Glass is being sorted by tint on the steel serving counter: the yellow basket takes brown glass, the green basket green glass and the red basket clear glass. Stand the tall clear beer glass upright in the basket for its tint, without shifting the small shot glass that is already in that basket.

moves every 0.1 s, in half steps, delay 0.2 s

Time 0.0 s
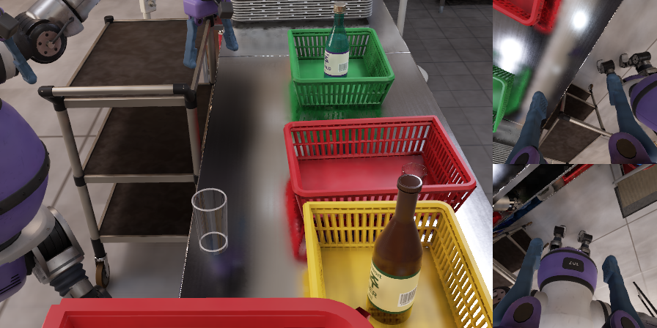C535 R396598438500600500427500432100e336573394 L476619510500600500427500432100e436574579

hold
L497502482499500498500
L493508455497500497500
L490514431493500494500
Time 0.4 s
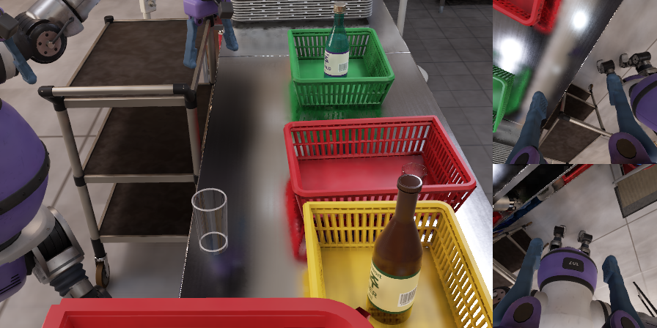C535 R396598438500600500427500432100e336573394 L476619509501600500427500432100e437573578

L489516412490500491500
L489518401487500490500
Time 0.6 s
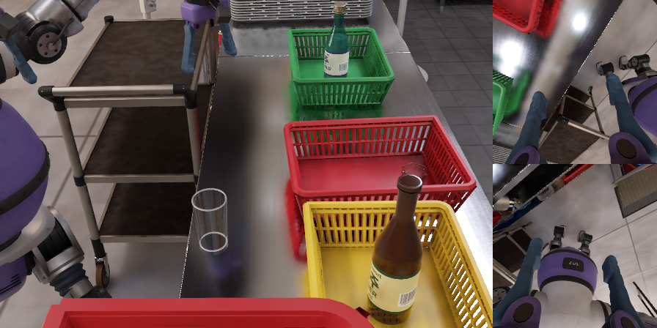C535 R396598438500600500427500432100e336573394 L475620501503600498427500432100e438570574

L492520398487500488500
L490522399487500488500
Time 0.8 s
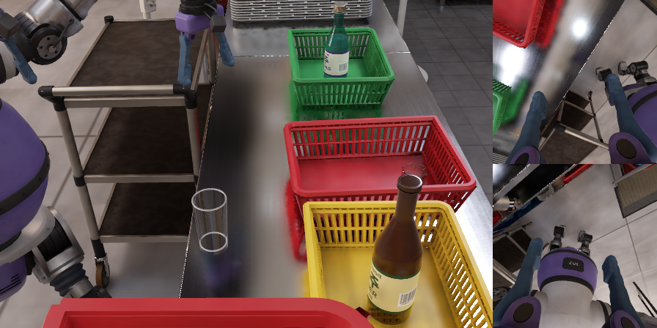C535 R396598438500600500427500432100e336573394 L474622491506600494427500432100e439567568

L486524400484500487500
L487524402484500487500
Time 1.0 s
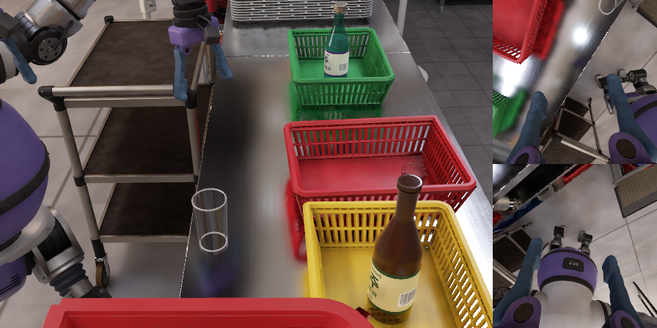C535 R396598438500600500427500432100e336573394 L473625479511599490427501432100e440563560

L488522404484500487500e513494441
L492522404484500487500e520508443
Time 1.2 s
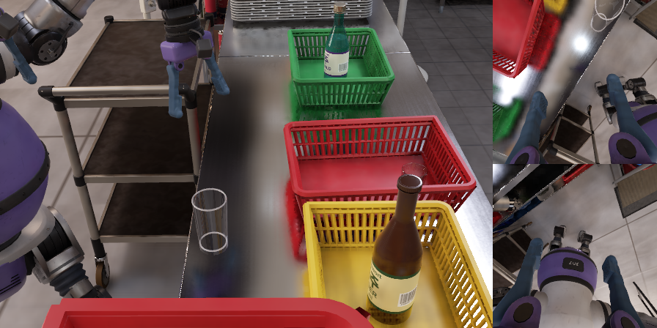C535 R396598438500600500427500432100e336573394 L471627469516598485427501431100e441561553

L494524403484502487500e528520440
L495530405485500489500e534534439
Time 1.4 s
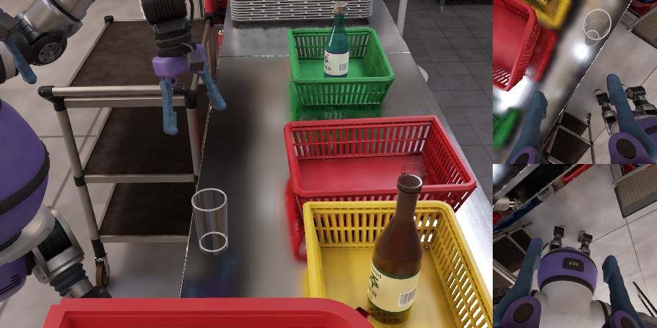C535 R396598438500600500427500432100e336573394 L470630458520596480427501431100e443562546

L496538409486500491500e533540437
L502544424488500492500e523530444
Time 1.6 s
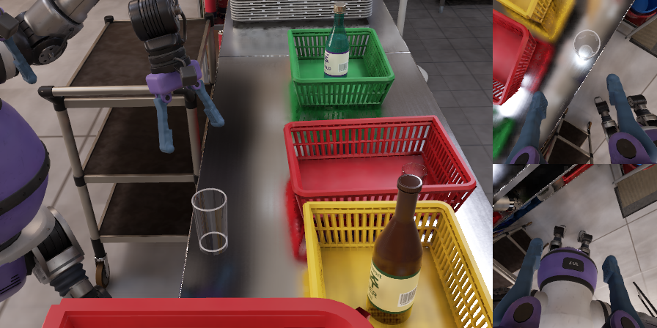C535 R396598438500600500427500432100e336573394 L469633448524594475427501431100e446565539

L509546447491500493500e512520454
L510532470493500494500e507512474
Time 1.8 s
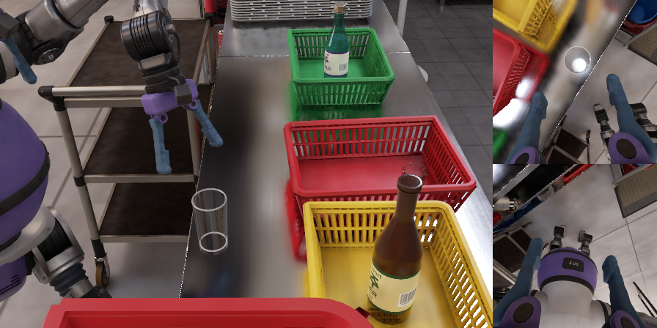C535 R396598438500600500427500432100e336573394 L470638439527592472427500431100e449568532

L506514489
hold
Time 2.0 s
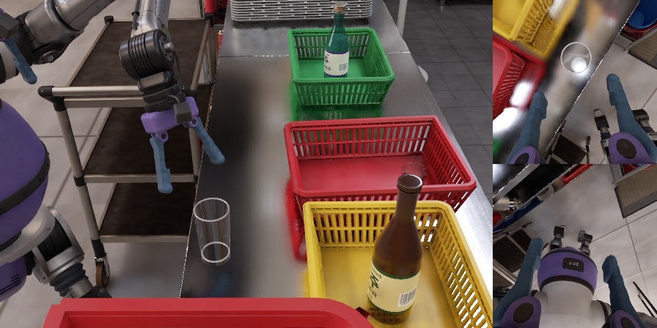C535 R396598438500600500427500432100e336573394 L471642436529591470427500431100e450570529

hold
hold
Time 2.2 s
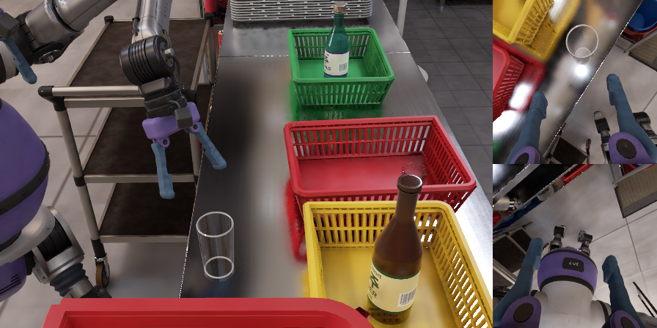C535 R396598438500600500427500432100e336573394 L471643435529591469427500431100e450570529

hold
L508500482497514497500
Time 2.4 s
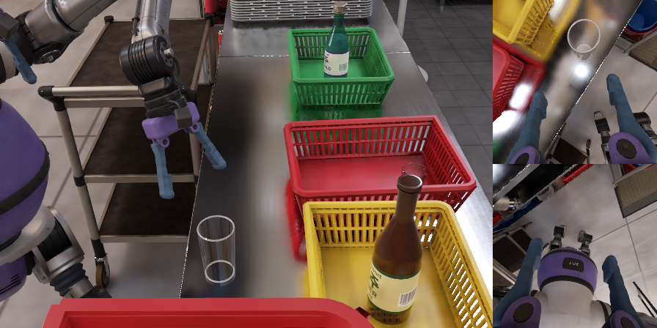C535 R396598438500600500427500432100e336573394 L471643435529591469427500431100e450570529

L517502461494526496500
L521506455491532495500
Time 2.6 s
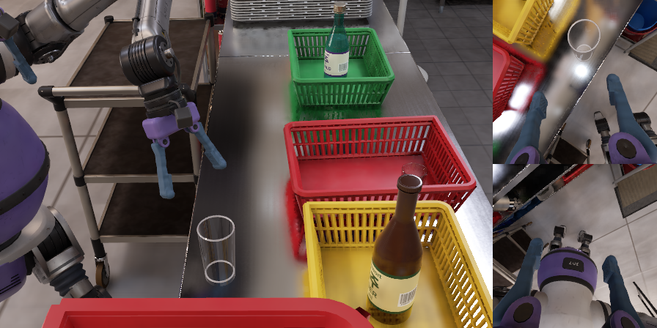C535 R396598438500600500427500432100e336573394 L471643434529590467424500435100e450570529

L522506457490534495500
L520508462490534495500
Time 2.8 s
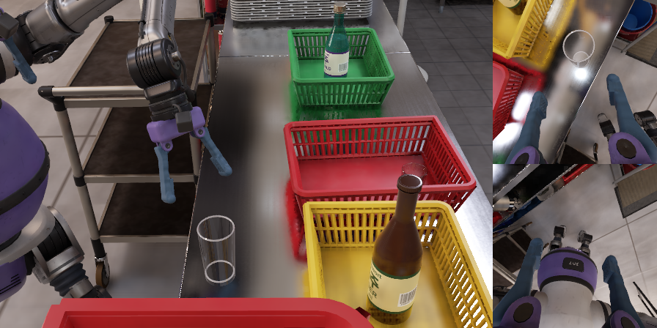C535 R396598438500600500427500432100e336573394 L474643429526588461417500444100e452573527

L517514461490532495500
L516530459491526495500
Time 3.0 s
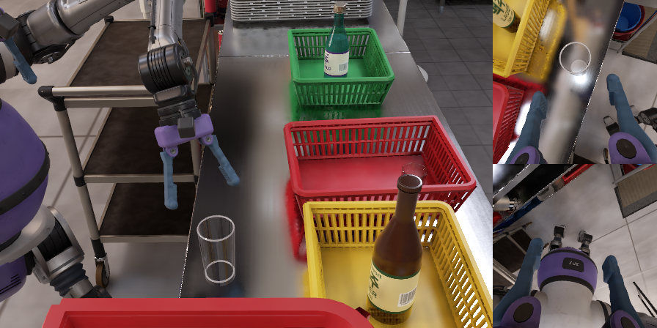C535 R396598438500600500427500432100e336573394 L476644424522587455410500455100e454577526

L515544457494518496500
L514548458
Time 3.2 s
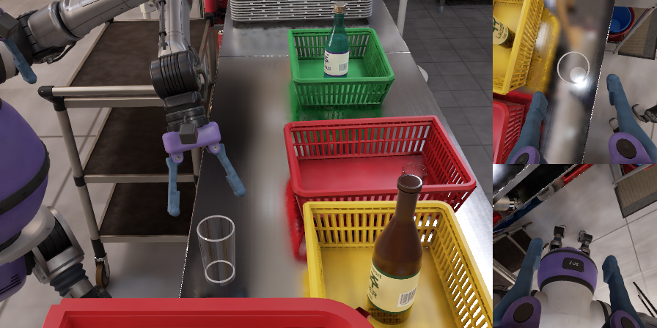C535 R396598438500600500427500432100e336573394 L478647420519585450406500465100e455581524

L509548464497502499480
L509540473
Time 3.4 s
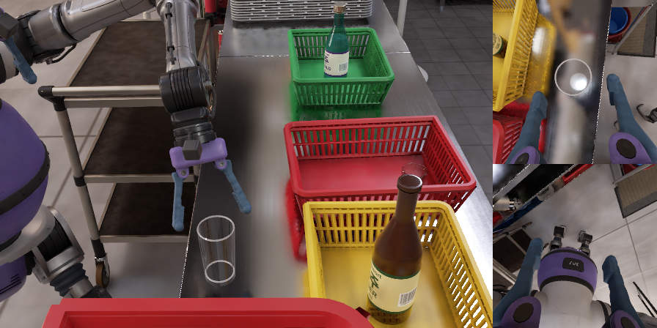C535 R396598438500600500427500432100e336573394 L479652415517584449405500469100e456585519

L508530482500500500500e497510475
L503514490
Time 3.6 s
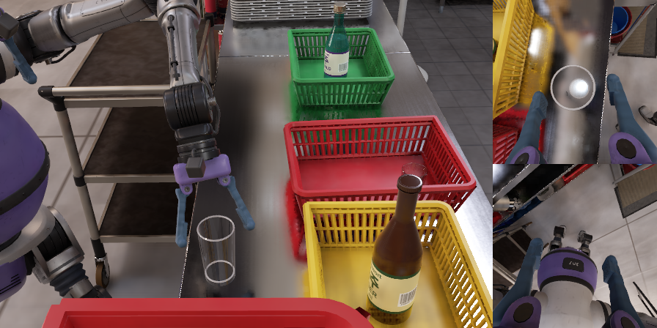C535 R396598438500600500427500432100e336573394 L480657412517584448405500469088e456587516

hold
hold
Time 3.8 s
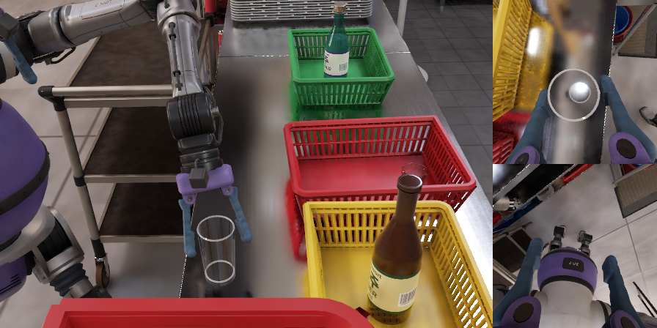C535 R396598438500600500427500432100e336573394 L481659411517584449405500469080e456588514

L500500500500500500460
L500500500500500500460
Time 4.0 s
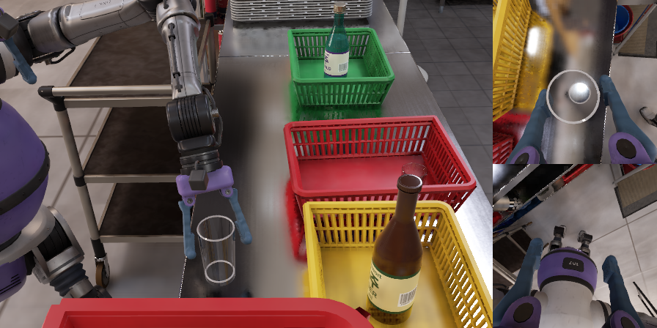C535 R396598438500600500427500432100e336573394 L481659411517584448405500469080e456587514

L500500500500500500460
L500500500500500500490
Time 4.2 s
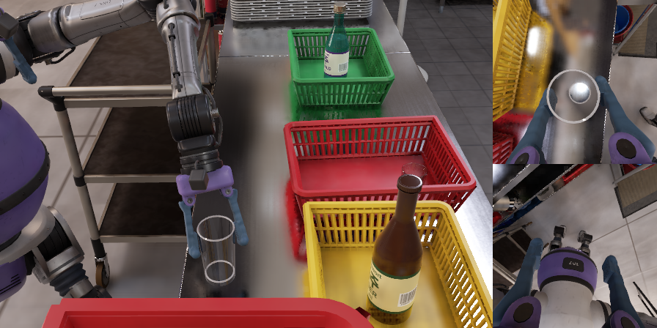C535 R396598438500600500427500432100e336573394 L481659411517584448405500469055e456587514

L500498500500500500490
L502484499500500500490
L503464501
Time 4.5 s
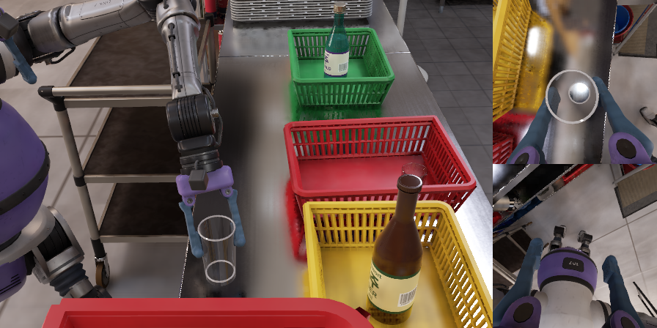C535 R396598438500600500427500432100e336573394 L481659411517584448405500469054e456587514

L501438504
L502424506
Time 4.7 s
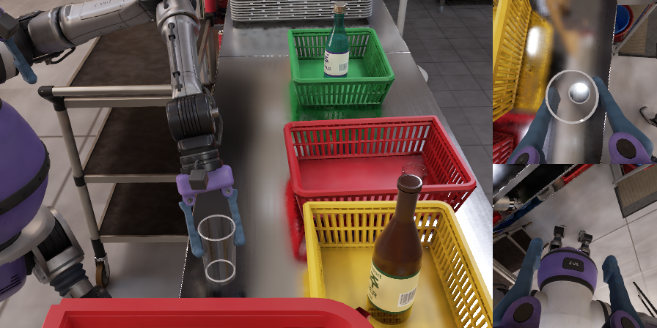C535 R396598438500600500427500432100e336573394 L481657411517584448405500469054e455586514

L503426507
L505440507
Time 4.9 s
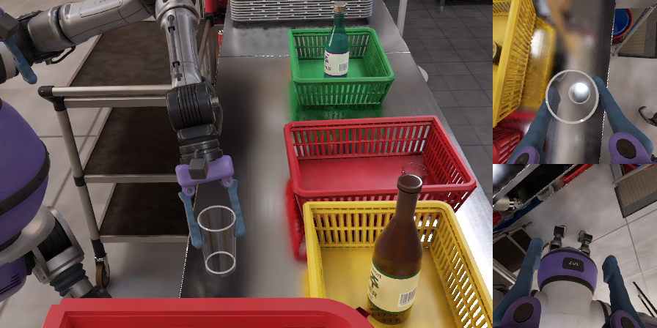C535 R396598438500600500427500432100e336573394 L481649411517584448405500469054e455583516

L503466503
L503490501
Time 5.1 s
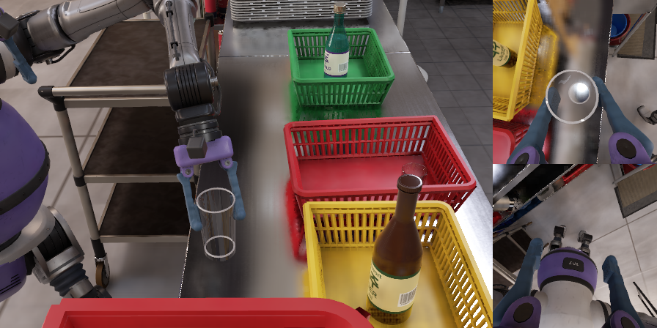C535 R396598438500600500427500432100e336573394 L481642412517584448405500469054e454581518

hold
hold
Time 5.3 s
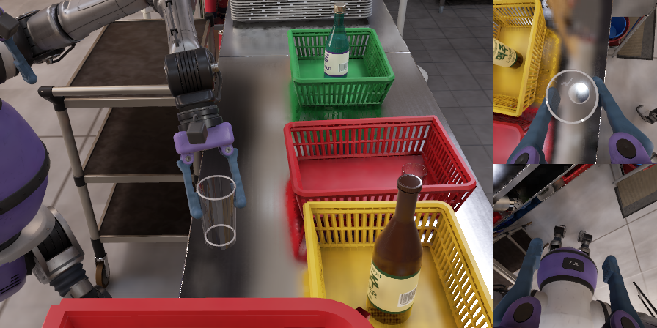C535 R396598438500600500427500432100e336573394 L482639412517584449405500469054e454581518

L516486518500496500500
L536474537500492500500
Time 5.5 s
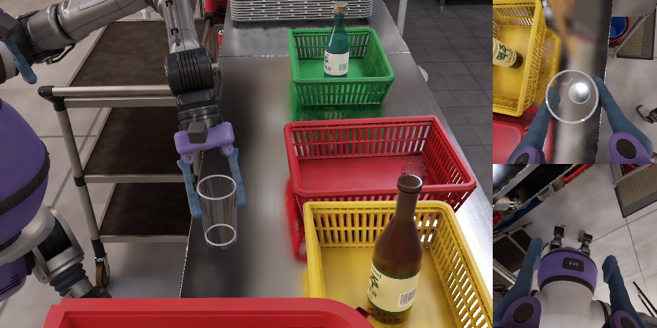C535 R396598438500600500427500432100e336573394 L482639412517584449405500469054e454581518

L555466553500488500500
L568466564500482500500
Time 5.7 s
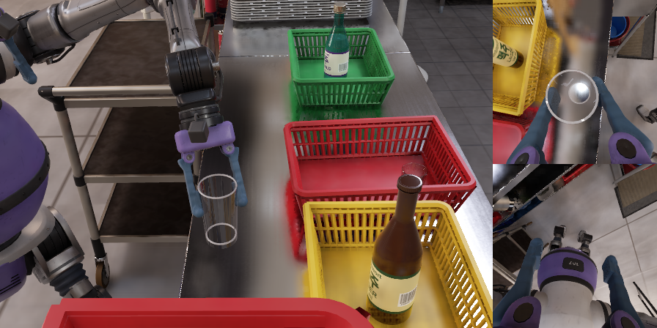C535 R396598438500600500427500432100e336573394 L484637415518584449406500467054e454580521

L574468568500478500500
L575472569500478500500
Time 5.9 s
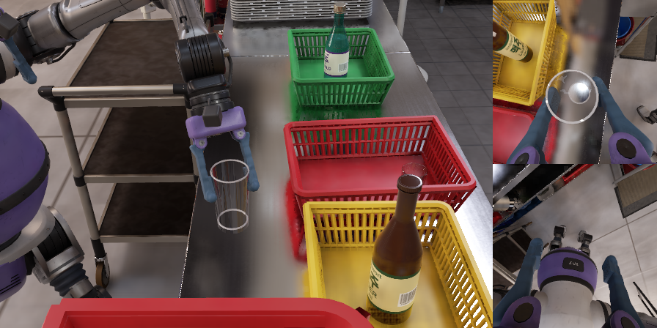C535 R396598438500600500427500432100e336573394 L491634421521584450408500462054e455579526

L573476570500478500500
L573482570500476500500
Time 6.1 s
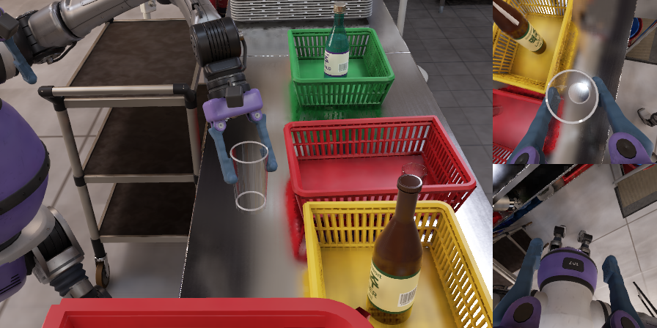C535 R396598438500600500427500432100e336573394 L499630429525584452411500454054e455579530

L575488571500476500500
L578494572500476500500
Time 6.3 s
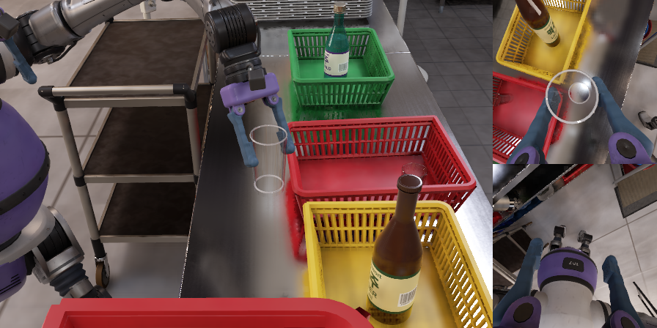C535 R396598438500600500427500432100e336573394 L507628437529584454415500447054e455579534

L576500573502476499500
L574506572501478497500
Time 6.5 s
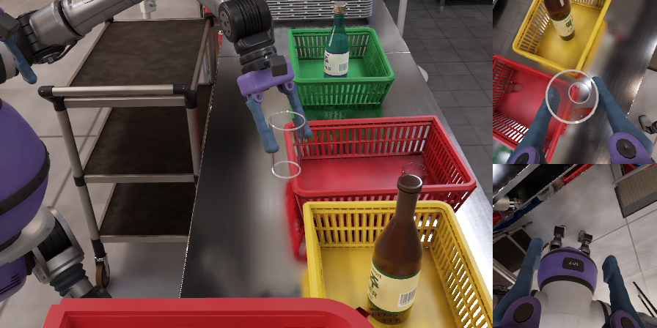C535 R396598438500600500427500432100e336573394 L516627444533584456420500440054e455580537

L571518571499480498500
L568532568500484500500
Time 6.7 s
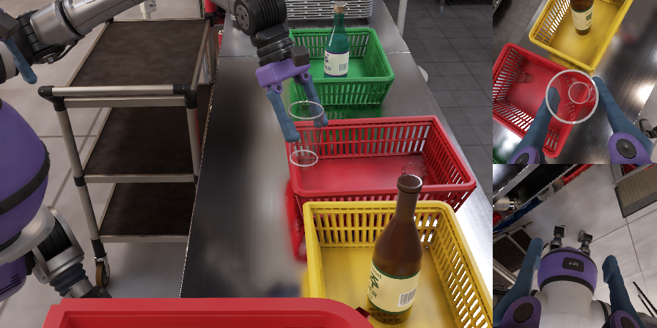C535 R396598438500600500427500432100e336573394 L524627453536584460426500433054e456581539

L557550557500490500500
L544564545
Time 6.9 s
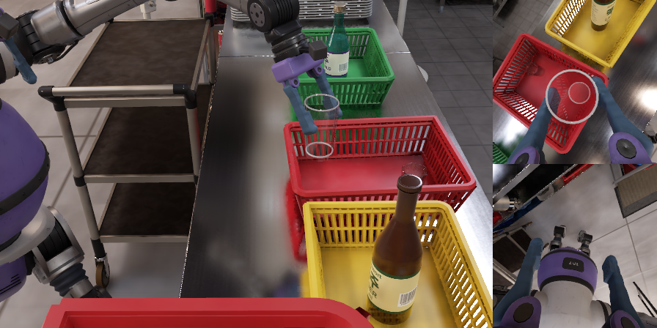C535 R396598438500600500427500432100e336573394 L532630460539584462431500428054e457584541

L528570532e507522506
L517568521e504512499
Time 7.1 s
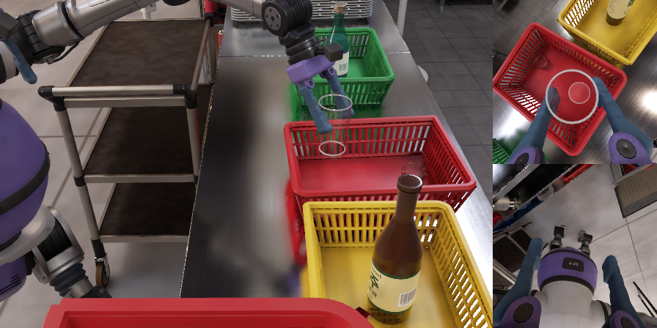C535 R396598438500600500427500432100e336573394 L537636466540584463433500426054e458588542

L508560510e503508492
L501554504
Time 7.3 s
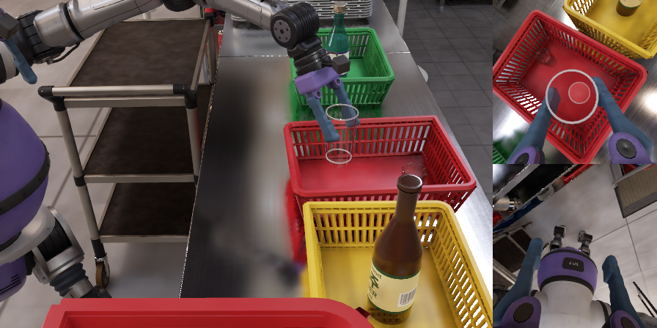C535 R396598438500600500427500432100e336573394 L540644470541584463433500426054e458589542

L499542503
L500532504
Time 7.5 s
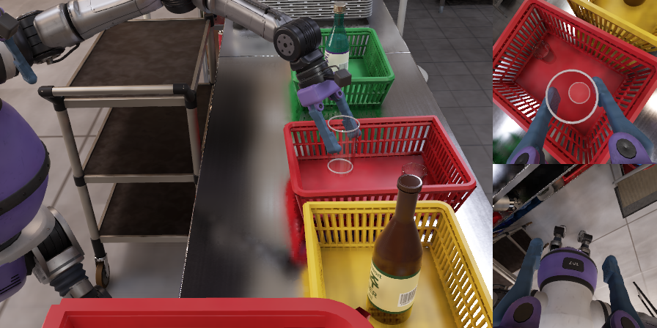C535 R396598438500600500427500432100e336573394 L541651470541584463433500426054e459590541

L500522504e500498496
L499514503e499492492
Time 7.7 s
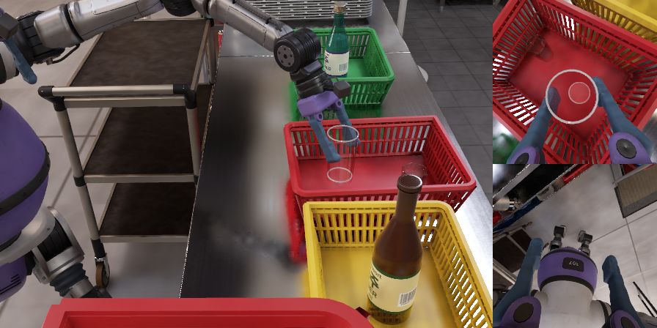C535 R396598438500600500427500432100e336573394 L541655471541584464433500426054e459592541

L500504500
hold
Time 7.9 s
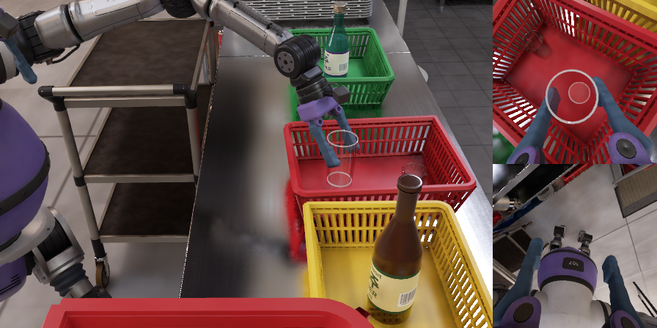C535 R396598438500600500427500432100e336573394 L541658471541584463433500426054e459591541

hold
L500502500500500500528
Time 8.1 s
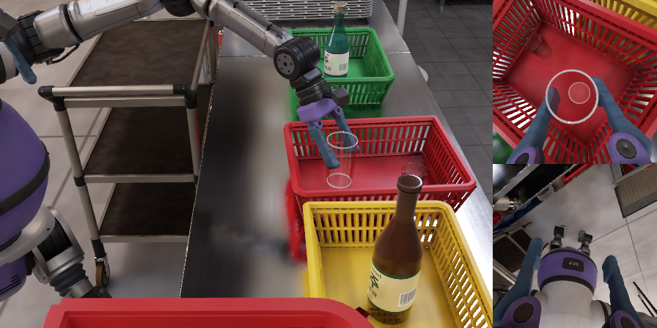C535 R396598438500600500427500432100e336573394 L541658471541584463433500426054e459591540

hold
hold
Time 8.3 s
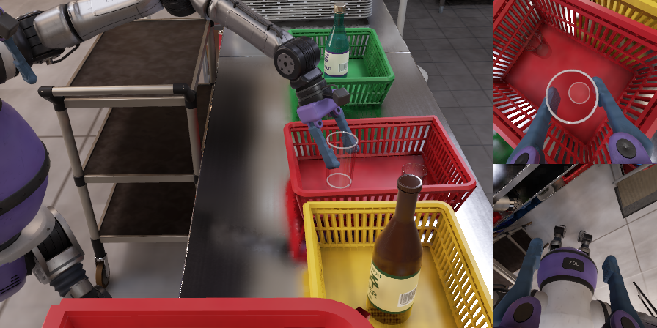C535 R396598438500600500427500432100e336573394 L541658471541584464433500426055e459591540

hold
L498496501
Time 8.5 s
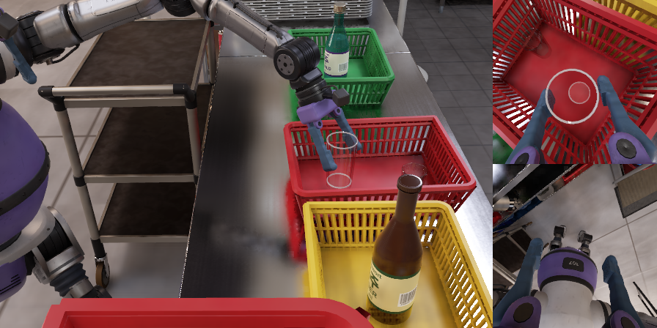C535 R396598438500600500427500432100e336573394 L541658471541584464433500426082e459591540

L494482507
L486464514500500500518
